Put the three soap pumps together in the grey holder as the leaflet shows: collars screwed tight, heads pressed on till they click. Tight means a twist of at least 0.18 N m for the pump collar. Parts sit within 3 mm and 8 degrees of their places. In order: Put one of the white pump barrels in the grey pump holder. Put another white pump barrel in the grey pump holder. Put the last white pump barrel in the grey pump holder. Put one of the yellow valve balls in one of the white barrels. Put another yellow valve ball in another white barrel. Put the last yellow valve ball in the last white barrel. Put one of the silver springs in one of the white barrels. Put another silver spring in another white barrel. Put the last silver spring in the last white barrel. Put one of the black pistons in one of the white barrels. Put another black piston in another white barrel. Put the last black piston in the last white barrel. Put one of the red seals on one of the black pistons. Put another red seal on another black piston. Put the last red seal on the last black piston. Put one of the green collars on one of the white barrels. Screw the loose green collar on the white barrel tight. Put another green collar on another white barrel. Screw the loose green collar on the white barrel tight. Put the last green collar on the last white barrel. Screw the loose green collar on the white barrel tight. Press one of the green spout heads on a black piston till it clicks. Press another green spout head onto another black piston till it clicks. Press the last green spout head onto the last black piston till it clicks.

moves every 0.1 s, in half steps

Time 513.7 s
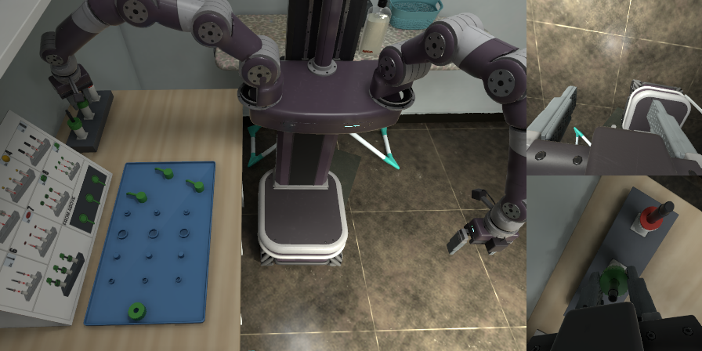C554 R360686454483596522577499564034e433599445 L640716349500600500400500500094e623603388

R502498502500530502511
R504500502500510500500
hold
R504500502498494500500
R502500502498472500500
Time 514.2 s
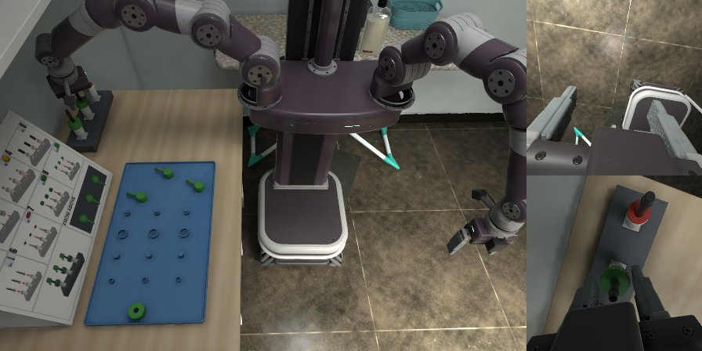C554 R360686454485596523584500554045e432600444 L640716349500600500400500500094e623603388

R502500502500448500500
R502498502500428502500
R502498502500414502500
R502498502500408500500
R502498500500406500500
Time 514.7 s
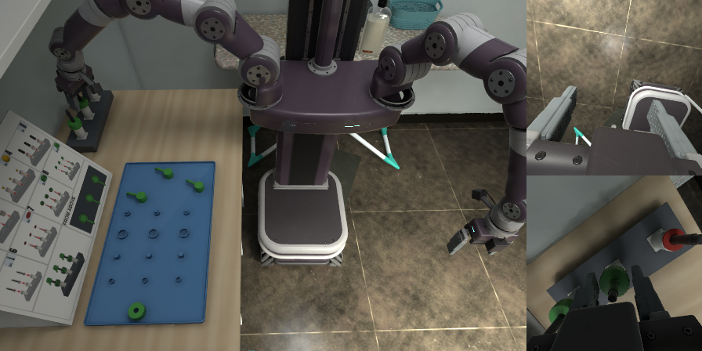C554 R359686454474596511539500592045e436595449 L640716349500600500400500500094e623603388

R502500500500406500500
R502500502500406500500
R504498502500404500500
R504500500498406500500
R502500502498420500500
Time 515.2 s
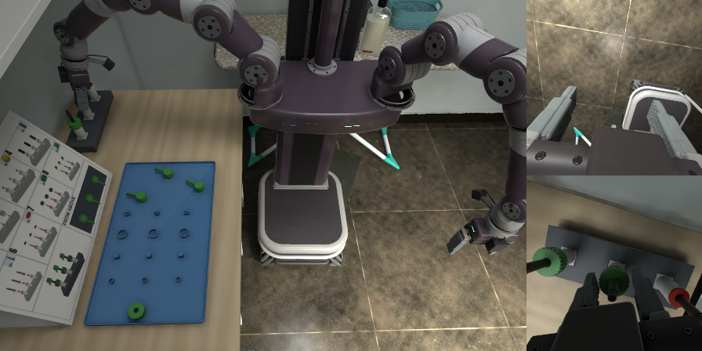C554 R359686454477596485445500583045e435597456 L640716349500600500400500500094e623603388

R504500502500436500483
R504500502500464500500
R504500500500488500500
hold
hold
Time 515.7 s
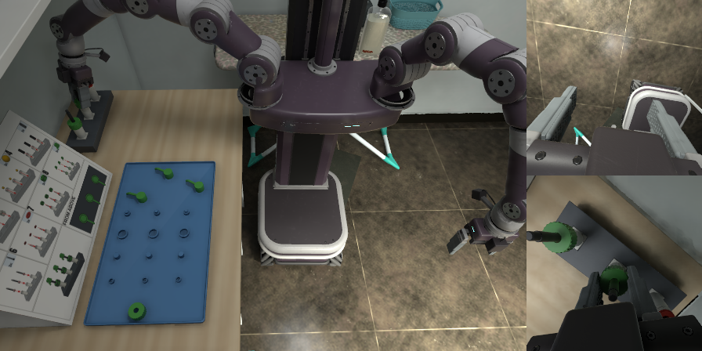C554 R360686454483596479422500562034e433600457 L640716349500600500400500500094e623603388

R504500502500500500493
hold
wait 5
R504500502500522500500
R504500502500546500500
R504500502500564500500
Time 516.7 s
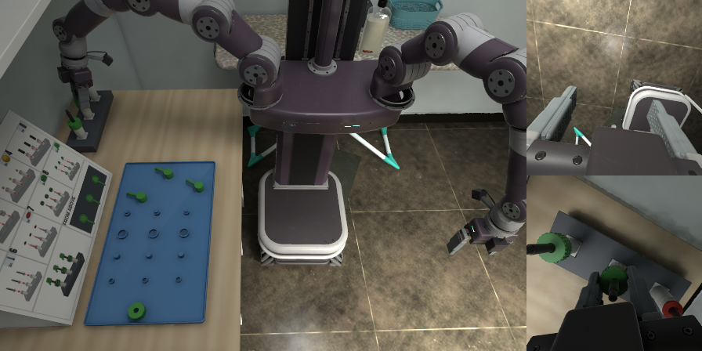C554 R360686454479596482434499575034e434598456 L640716349500600500400500500094e623603388

R502500502498574498500
R502500502498578498500
R504500502500578500500
R504500502498578500500
R502500502498578500500
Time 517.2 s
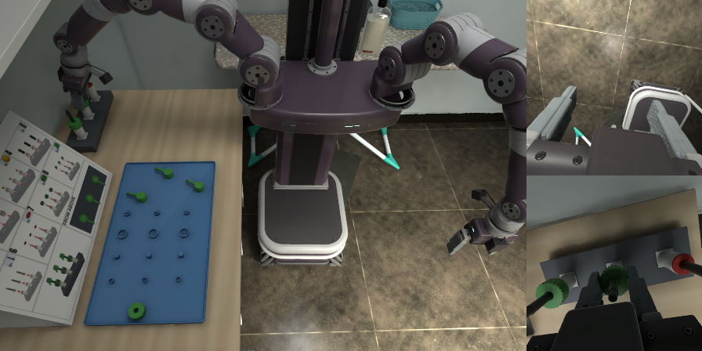C554 R360686454472596503509500600034e436594451 L640716349500600500400500500094e623603388

R502500502498578500500
R504500502498580500500
R504500504498580500500
R502500504498578500500
R502500502500568500500
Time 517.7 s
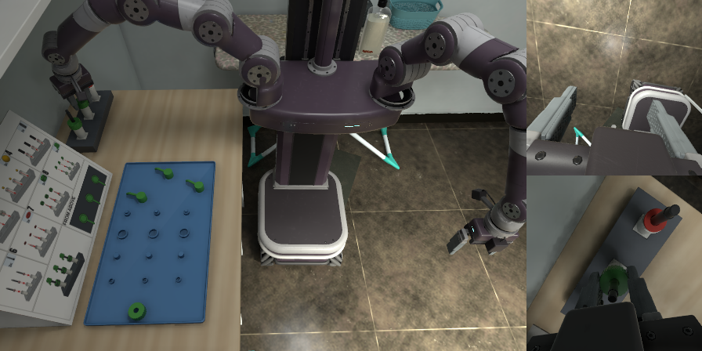C554 R360686454482596520574500568034e434597446 L640716349500600500400500500094e623603388

R504500502500552500514
R504500502500530502511
hold
hold
R502498502498496500500
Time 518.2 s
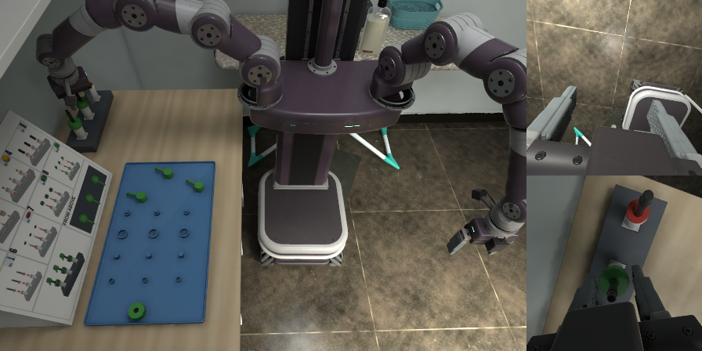C554 R360686454485596524585500552045e432600444 L640716349500600500400500500094e623603388

R502500502498474500500
R502500502500448500500
R502498502500426500500
R502498500500412500500
R502498500500408500500
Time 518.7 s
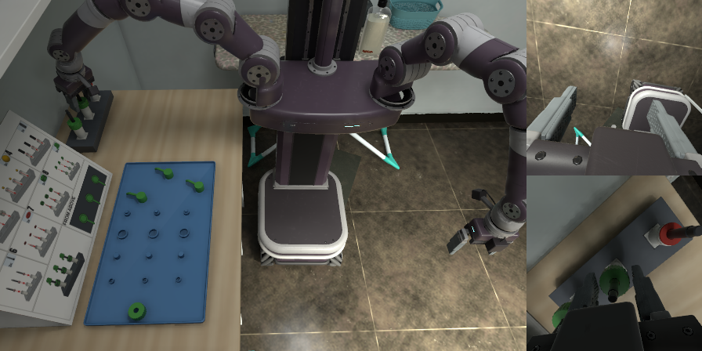C554 R360686454475596511538500592045e435596447 L640716349500600500400500500094e623603388

R502498502498406500500
R502500502498406500500
R502500502500406500500
R504500500500406500500
R504500500500408500500
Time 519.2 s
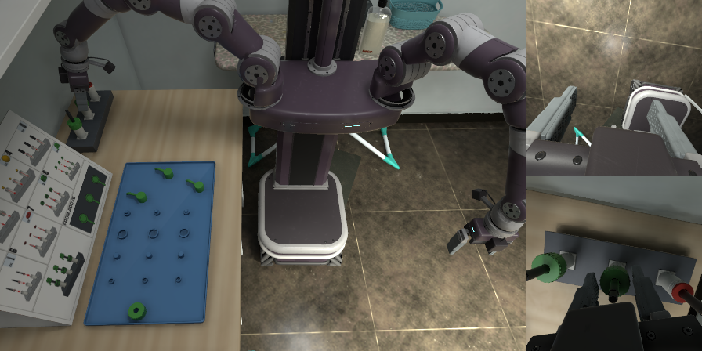C554 R360686454476596487452500588045e435596454 L640716349500600500400500500094e623603388

R504498502498418502500
R504500502498436502483
R504500502500464500500
R502498502500488500500
hold
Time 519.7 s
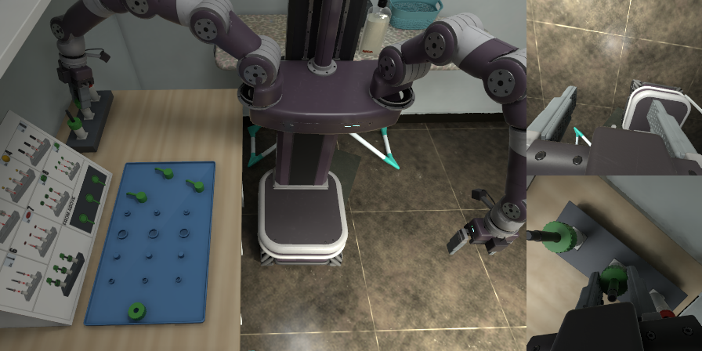C554 R360686454483596478422500563034e433600458 L640716349500600500400500500094e623603388

R504500502500504500500
R504500502500522500494
R502500502500544500500
R502500502500562500500
R502500502500574500500
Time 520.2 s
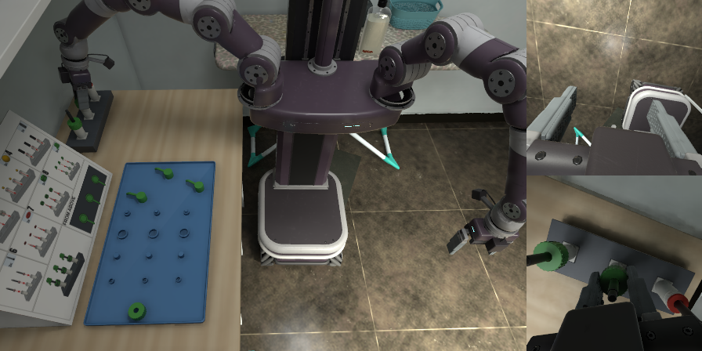C554 R360686454476596486451500587034e435597456 L640716349500600500400500500094e623603388

R502500504500578500500
R502500504500578500500
R502500504498578500500
R502500504498578500500
R502500504500580500500
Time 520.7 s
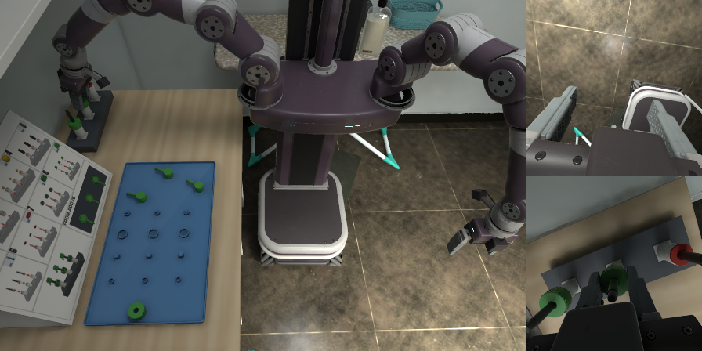C554 R360686454473596506523500597034e436594450 L640716349500600500400500500094e623603388

R504500502500580500500
R504500502498578500500
R504500504498576500500
R504500502500568500500
R504500502500554500515
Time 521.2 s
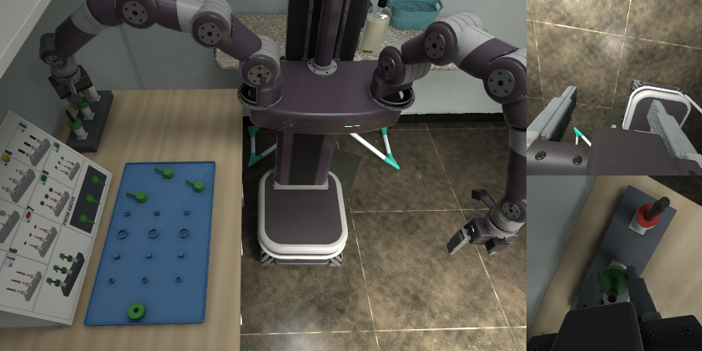C554 R360686454484596522580500560034e433599445 L640716349500600500400500500094e623603388

R504500502500530500512
R504500502500510500500
hold
R502498502500496502500
R502498502500474502500
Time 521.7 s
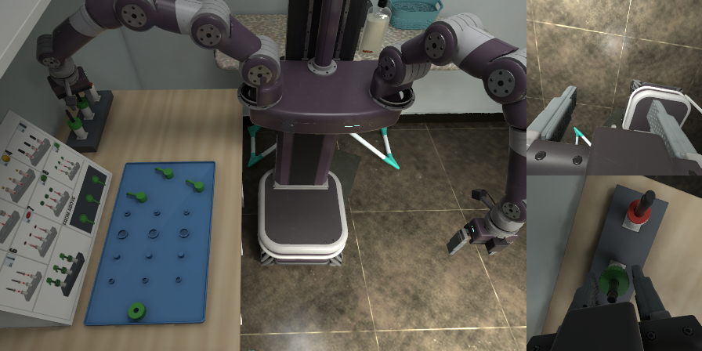C554 R360686454484596523583500556046e432600444 L640716349500600500400500500094e623603388

R502498500498448500500
R502498500498426500500
R504500502500412500500
R504500502500408500500
R502498502500406500500
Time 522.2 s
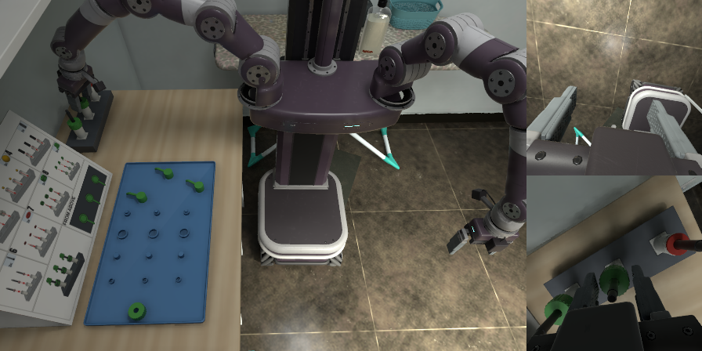C554 R360686454473596506522500598046e436595449 L640716349500600500400500500094e623603388

R502500502500404500500
R502498500500406500500
R502498500500406500500
R502500502500408500500
R502500502498420500500
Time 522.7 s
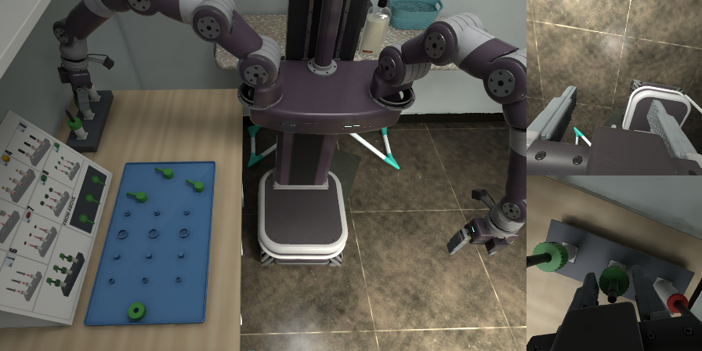C554 R359686454477596485445500583046e435597455 L640716349500600500400500500094e623603388

R504500500498436500482
R504500502500462502500
hold
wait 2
R504500502500500500493
hold
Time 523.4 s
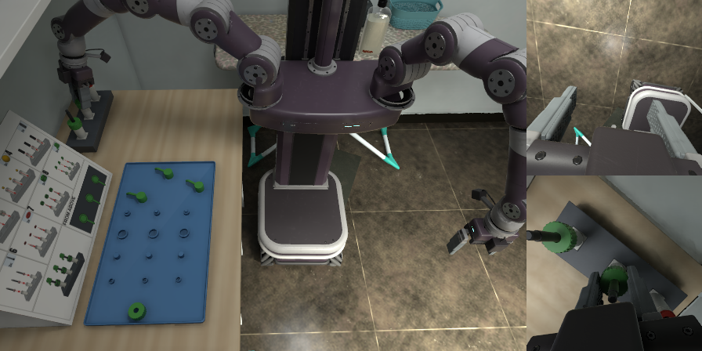C554 R360686454482596478422500563034e433600458 L640716349500600500400500500094e623603388

hold
R502500502500522498500
R502500502500546498500
R504500502500562500500
R504500504500574500500
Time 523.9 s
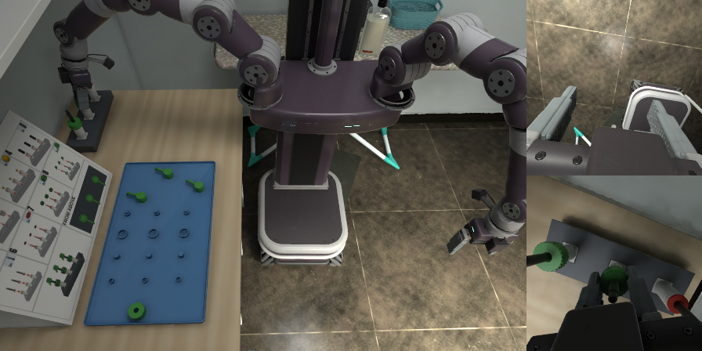C554 R359686454476596487451500587034e435597456 L640716349500600500400500500094e623603388

R504500504498578500500
R504500502498578498500
R504500502500578498500
R504500502500580500500
R504500504498580500500
